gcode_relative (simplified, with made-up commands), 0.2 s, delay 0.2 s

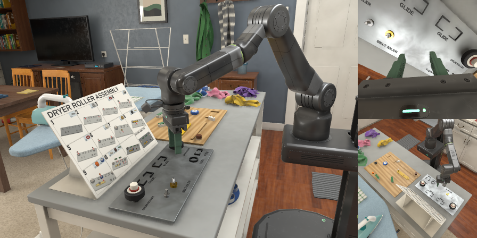R 502 478 108, 0 0 -100, 65 -76 0, 50. Base. Camera 183 1220 484, 36 -88 -33, -93 -36 -4

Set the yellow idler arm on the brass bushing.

G91 G1 X16.1 Y-54.3 Z0.4 A0.0 B0.0 C7.2 S49.7
